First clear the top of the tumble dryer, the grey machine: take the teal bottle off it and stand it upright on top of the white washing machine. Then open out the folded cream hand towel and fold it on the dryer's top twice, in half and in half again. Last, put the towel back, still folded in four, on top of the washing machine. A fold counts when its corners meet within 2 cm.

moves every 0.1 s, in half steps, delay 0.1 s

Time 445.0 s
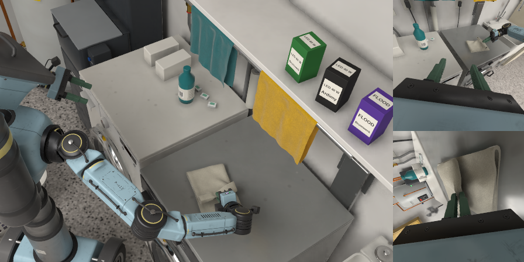C551 R530847457473557577518582446007e474796404 L413788520588547498494507400058e313801558

R504516488e500518506
R504514488e500522506
hold
R501502497
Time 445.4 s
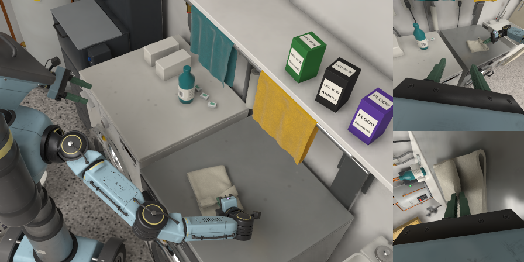C551 R531850455473557577518582446007e474800405 L413788520588547498494507400058e313801558

hold
hold
R500498500500500500521
R500496500
R500496500
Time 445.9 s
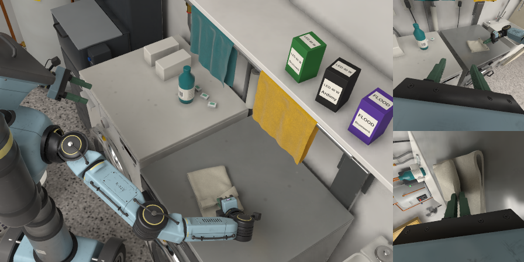C551 R532851454473557577518582446014e474800405 L413788520588547498494507400058e313801558

R501494497
R504488488
R508480476499500498500
R510474469
